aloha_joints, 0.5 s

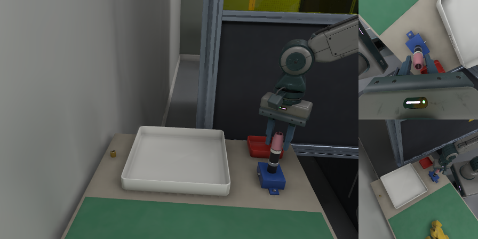R joints 0 2 0 119 0 59 -79, 432 -1 123, 1 0 -100, 98 -20 1, 35. Torso joints 424. Camera 438 699 523, 32 -83 -46, -93 -37 2
[0.002, 0.032, -0.002, 2.077, 0.001, 1.023, -1.375, 0.32, 0.424]

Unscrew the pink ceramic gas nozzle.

[-0.021, 0.031, -0.024, 2.079, 0.001, 1.019, -0.229, 0.32, 0.424]
